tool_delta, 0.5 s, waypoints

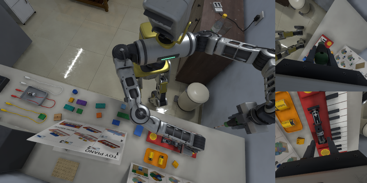R 304 847 36, 0 100 0, 32 0 95, 39. L 457 585 116, 0 100 1, 9 1 -100, 33. Base. Camera 937, 5 92 40, 100 -6 0

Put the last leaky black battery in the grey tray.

R500499547500500500501 L500500500500500500490 B500500500
